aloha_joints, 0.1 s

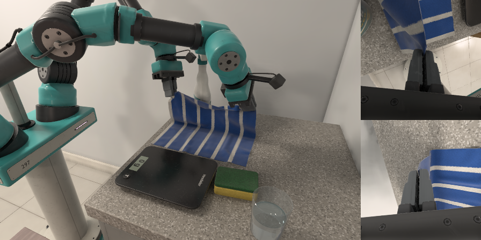R joints -20 65 44 -3 49 26, 869 31 125, 35 40 -85, -7 -89 -45, 2. L joints -19 32 107 -5 29 -10, 617 76 127, 22 -37 -90, -53 -82 20, 3. Camera 863 -576 390, -28 84 -47, 95 30 -4
[-0.329, 0.561, 1.861, -0.080, 0.499, -0.176, 0.03, -0.344, 1.137, 0.771, -0.051, 0.864, 0.456, 0.02]

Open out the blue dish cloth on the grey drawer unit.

[-0.382, 0.595, 1.906, -0.249, 0.458, 0.037, 0.05, -0.331, 1.138, 0.796, -0.155, 0.913, 0.501, 0.00]
